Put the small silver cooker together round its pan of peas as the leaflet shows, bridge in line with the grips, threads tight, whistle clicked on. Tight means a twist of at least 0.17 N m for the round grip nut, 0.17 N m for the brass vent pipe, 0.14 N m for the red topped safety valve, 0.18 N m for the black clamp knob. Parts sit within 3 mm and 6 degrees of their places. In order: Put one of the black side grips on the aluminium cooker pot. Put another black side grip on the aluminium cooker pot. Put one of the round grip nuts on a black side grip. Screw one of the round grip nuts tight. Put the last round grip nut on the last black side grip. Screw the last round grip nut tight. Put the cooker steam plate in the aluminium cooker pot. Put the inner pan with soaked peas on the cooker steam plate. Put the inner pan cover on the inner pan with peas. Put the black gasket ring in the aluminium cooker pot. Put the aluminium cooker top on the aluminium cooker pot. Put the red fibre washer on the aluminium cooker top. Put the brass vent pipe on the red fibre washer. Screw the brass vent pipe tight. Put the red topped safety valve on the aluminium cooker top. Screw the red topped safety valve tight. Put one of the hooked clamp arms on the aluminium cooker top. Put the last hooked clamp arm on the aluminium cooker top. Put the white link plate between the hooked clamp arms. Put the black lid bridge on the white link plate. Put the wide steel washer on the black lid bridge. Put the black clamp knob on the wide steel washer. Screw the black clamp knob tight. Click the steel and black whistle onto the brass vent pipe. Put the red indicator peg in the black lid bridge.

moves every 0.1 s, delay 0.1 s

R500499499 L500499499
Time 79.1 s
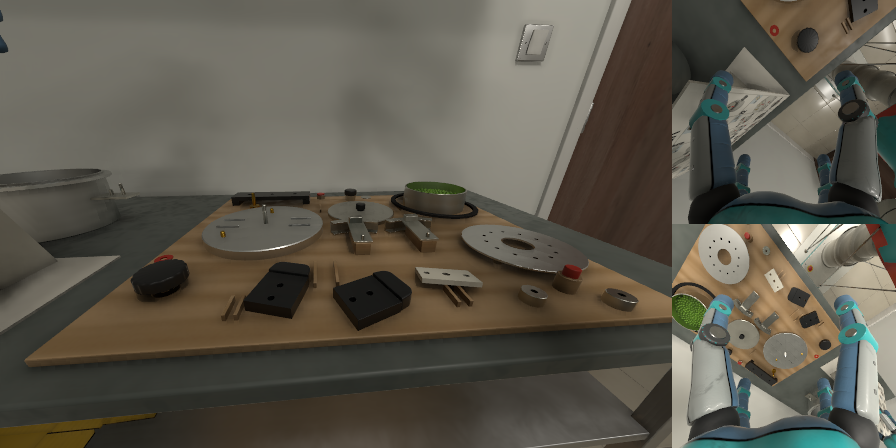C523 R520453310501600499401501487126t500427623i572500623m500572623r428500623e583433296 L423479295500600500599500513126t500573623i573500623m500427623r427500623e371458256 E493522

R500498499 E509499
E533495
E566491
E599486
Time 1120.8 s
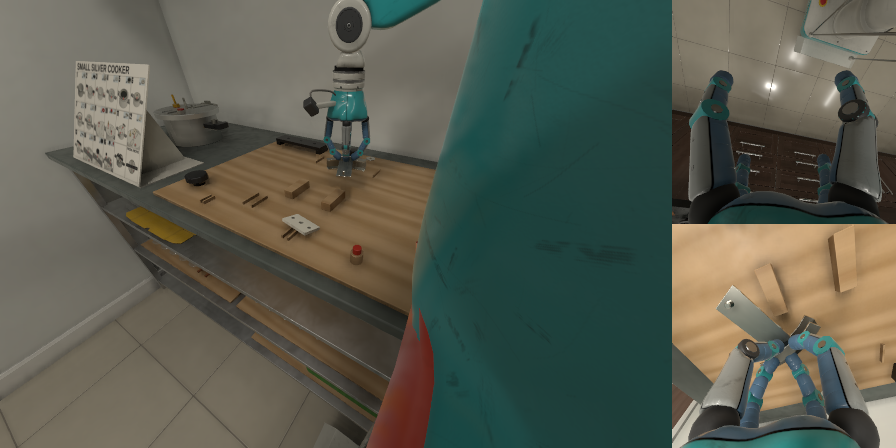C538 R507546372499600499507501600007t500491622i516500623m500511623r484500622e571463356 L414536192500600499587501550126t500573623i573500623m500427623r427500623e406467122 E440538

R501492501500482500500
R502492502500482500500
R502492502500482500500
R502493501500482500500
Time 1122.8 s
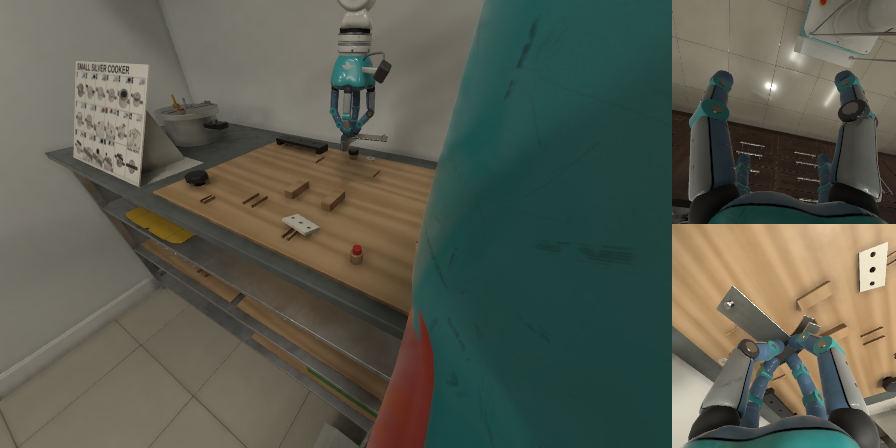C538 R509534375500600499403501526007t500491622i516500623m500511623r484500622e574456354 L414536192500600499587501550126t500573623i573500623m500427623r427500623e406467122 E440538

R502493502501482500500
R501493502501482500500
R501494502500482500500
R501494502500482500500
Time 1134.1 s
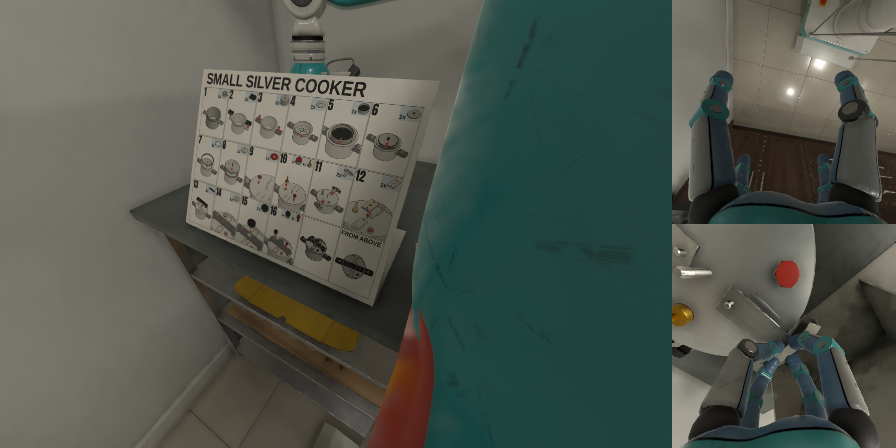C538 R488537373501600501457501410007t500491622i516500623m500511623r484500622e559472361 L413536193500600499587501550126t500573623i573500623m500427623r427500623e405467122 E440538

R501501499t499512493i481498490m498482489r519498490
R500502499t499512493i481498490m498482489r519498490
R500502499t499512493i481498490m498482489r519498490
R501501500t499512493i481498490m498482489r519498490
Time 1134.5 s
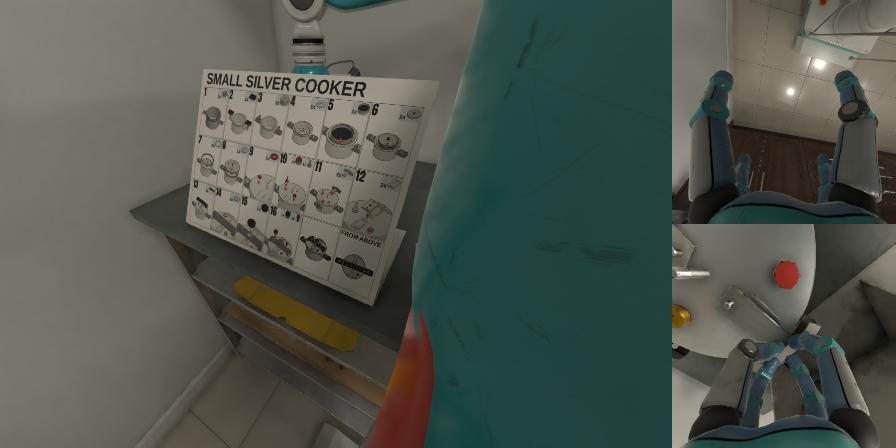C538 R488538373501600501457501410007t500491622i516500623m500511623r484500622e559473361 L413536193500600499587501550126t500573623i573500623m500427623r427500623e405467122 E440538

R501501500t499512493i481498490m498482489r519498490
R501502500t499512493i481498490m498482489r519498490
R501502499t499512493i481498490m498482489r519498490
R501501499t499512493i481498490m498482489r519498490
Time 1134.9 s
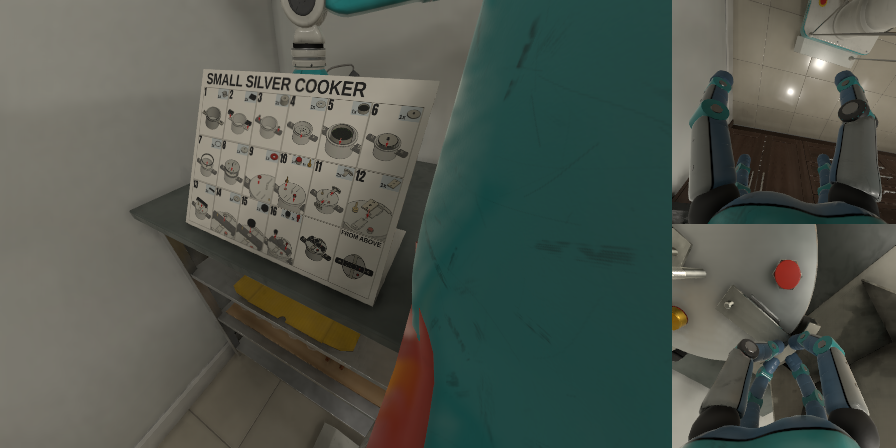C538 R488540373501600501457501410007t500491622i516500623m500511623r484500622e558474361 L413537193500600499587501550126t500573623i573500623m500427623r427500623e405467122 E440538

R500500499t499512493i481498490m498482489r519498490
Rt499512493i481498490m498482489r519498490
Rt499512493i481497490m498482489r519498490
Rt499512493i481497490m498482489r519498490
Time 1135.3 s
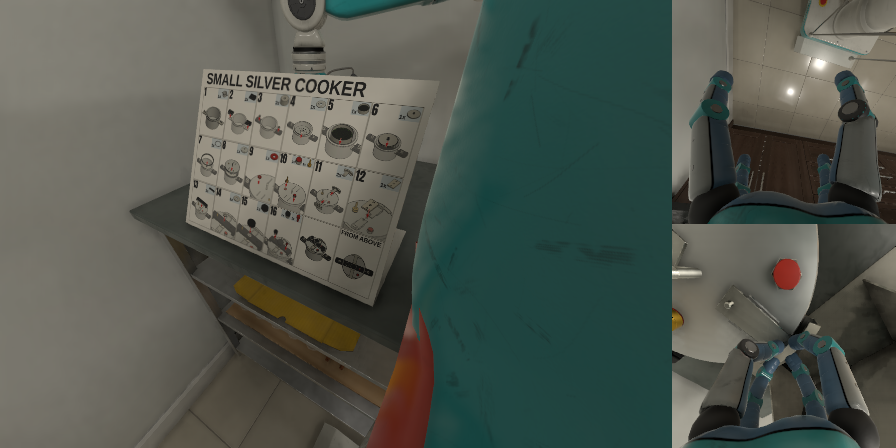C538 R488540373501600501457501410007t500491622i516500623m500511623r484500622e558474361 L413537193500600499587501550126t500573623i573500623m500427623r427500623e405467122 E440538

Rt499512493i481497490m498482489r519498490
Rt499512493i481497490m498482489r519498490
Rt499512493i481497490m498482489r519497490
Rt499512493i481497490m498482489r519497490
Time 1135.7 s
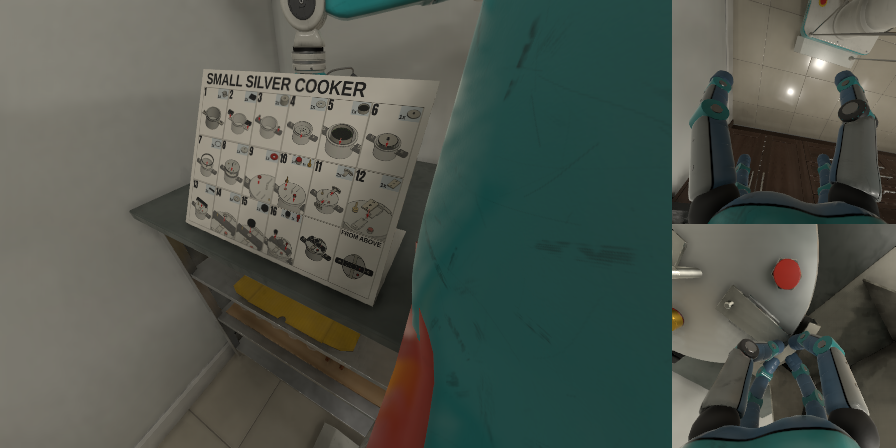C538 R488540373501600501457501410007t500491622i516500623m500511623r484500622e558474361 L413536193500600499587501550126t500573623i573500623m500427623r427500623e405467122 E440538

Rt499512493i481497490m498482489r519497490
Rt499512493i481497490m498482489r519497490
Rt499512493i481497490m498482489r519497490
R500499500t499512493i481497490m498482489r519497490
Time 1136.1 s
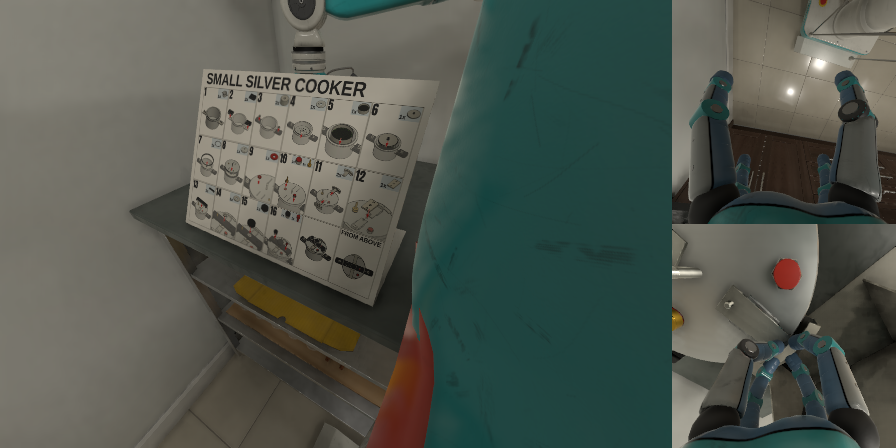C538 R488540373501600501457501410007t500491622i516500623m500511623r484500622e558474361 L413536193500600499587501550126t500573623i573500623m500427623r427500623e405467122 E440538

Rt499512493i481497490m498482489r519497490
Rt499512493i481497490m498482489r519497490
Rt499512493i481497490m498482489r519497490
R500499499t499512493i481497490m498482489r519497490
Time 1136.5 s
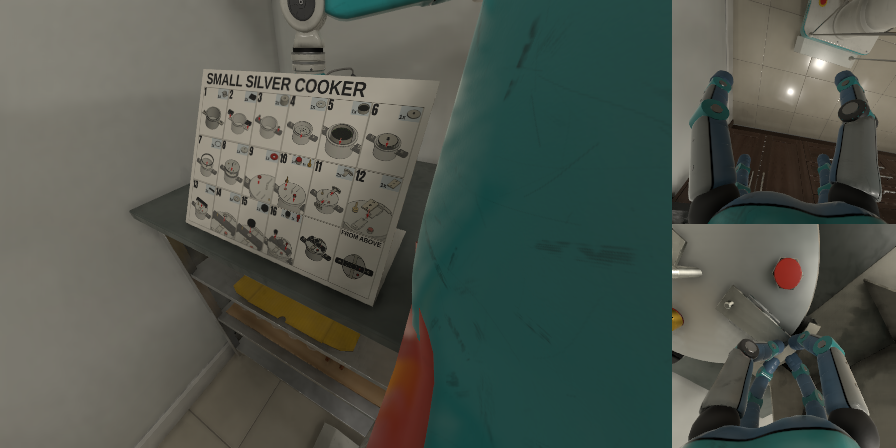C538 R488541373501600501457501410007t500491622i516500623m500511623r484500622e558474361 L413536193500600499587501550126t500573623i573500623m500427623r427500623e405467122 E440538

Rt499512493i481497490m498482489r519497490
R500499499t499512493i481497490m498482489r519497490
R501499499t499512493i481497490m498482489r519497490
R501499499t499512493i481497490m498482489r519497490
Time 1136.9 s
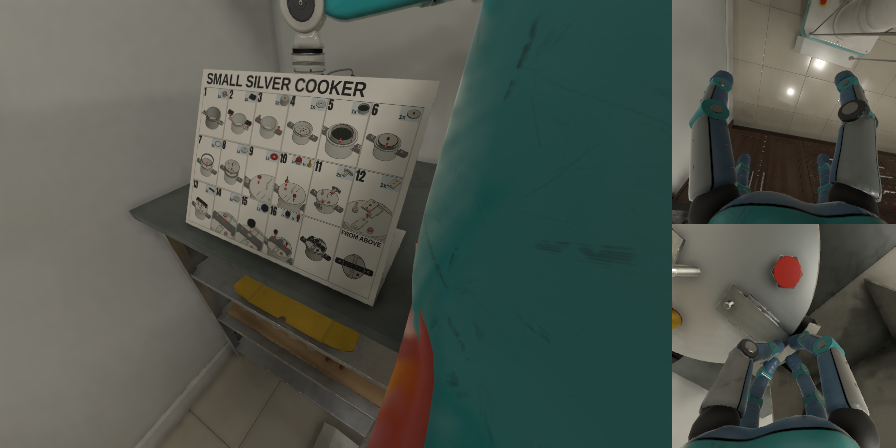C538 R487541373501600501457501410007t500491622i516500623m500511623r484500622e558475361 L413537193500600499587501550126t500573623i573500623m500427623r427500623e405467122 E440538

R501499500t499512493i481497490m498482489r519497490
R501499500t499512493i481497490m498482489r519497490
Rt499512493i481497490m498482489r519497490
R501499500t499512493i481497490m498482489r519497490
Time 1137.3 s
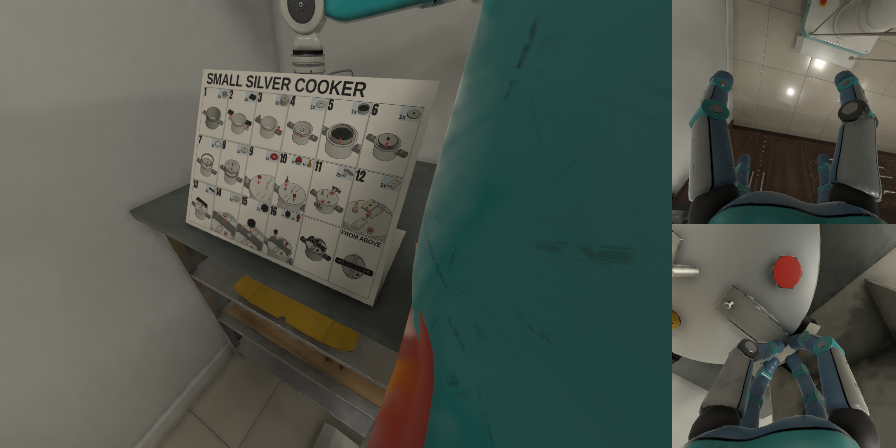C538 R488541373501600501457501410007t500491622i516500623m500511623r484500622e558475361 L413537193500600499587501550126t500573623i573500623m500427623r427500623e405467122 E440538

Rt499512493i481497490m498482489r519497490
R500499500t499512493i481497490m498482489r519497490
Rt499512493i481497490m498482489r519497490
Rt499512493i481497490m498482489r519497490
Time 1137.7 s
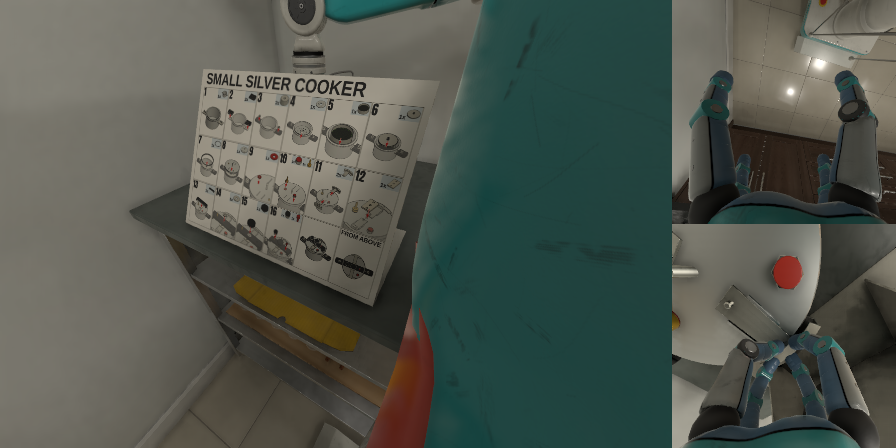C538 R488542373501600501457501410007t500491622i516500623m500511623r484500622e558475361 L413536193500600499587501550126t500573623i573500623m500427623r427500623e405467122 E440538

Rt499512493i481497490m498482489r519497490
Rt499512493i481497490m498482489r519497490
Rt499512493i481497490m498482489r519497490
Rt499512493i481497490m498482489r519497490
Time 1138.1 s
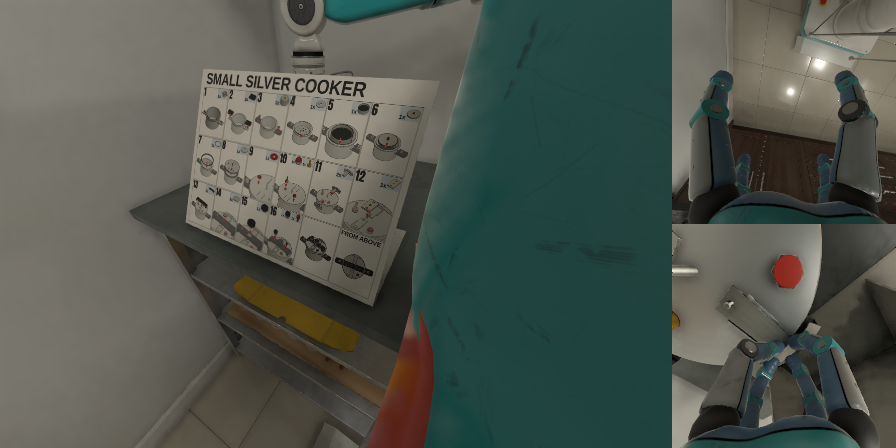C538 R488542373501600501457501410007t500491622i516500623m500511623r484500622e558475361 L413537193500600499587501550126t500573623i573500623m500427623r427500623e405467122 E440538

R501499499t499512493i481497490m498482489r519497490
Rt499512493i481497490m498482489r519497490
Rt499512493i481497490m498482489r519497490
Rt499512493i481497490m498482489r519497489
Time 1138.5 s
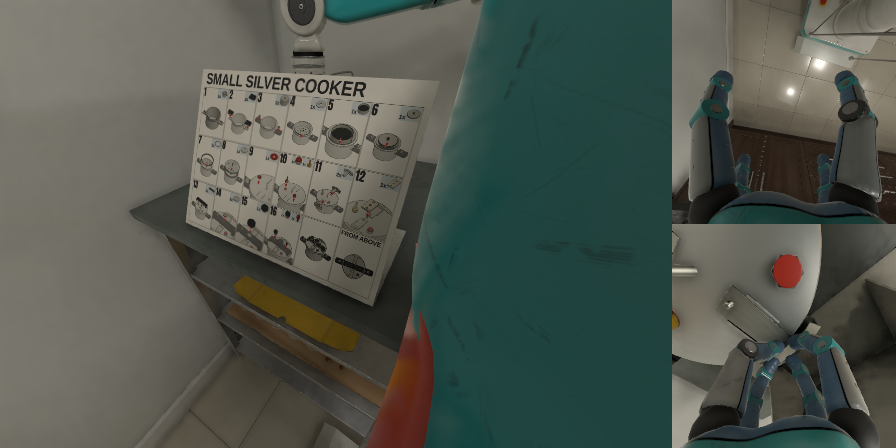C538 R488542373501600501457501410007t500491622i516500623m500511623r484500622e558475361 L413537193500600499587501550126t500573623i573500623m500427623r427500623e405467122 E440538

Rt499512493i481497490m498482489r519497489
Rt499512493i481497490m498482488r519497489
Rt499512493i481497490m498482489r519497490
Rt499512493i481497490m498482489r519497490
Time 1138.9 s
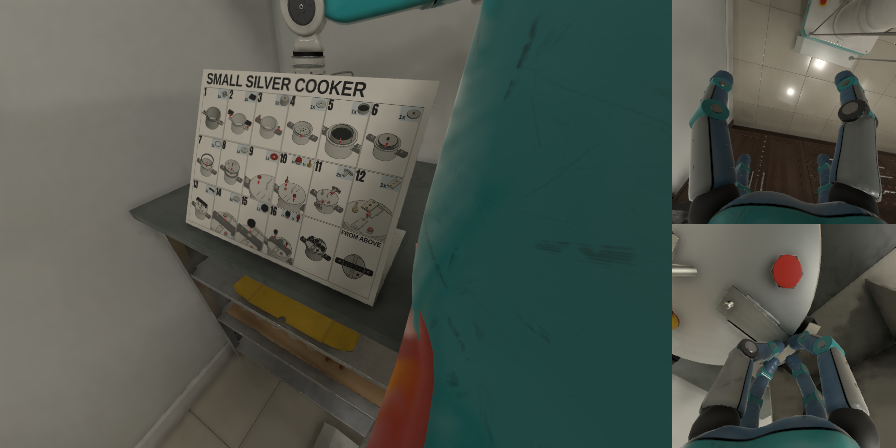C538 R488542373501600501457501410007t500491622i516500623m500511622r484500622e558475361 L413537193500600499587501550126t500573623i573500623m500427623r427500623e405467122 E440538

Rt499512493i481497490m498482489r519497490
Rt499512493i481497490m498482489r519497490
Rt499512493i481497490m498482489r519497490
Rt499512493i481497490m498482489r519497490
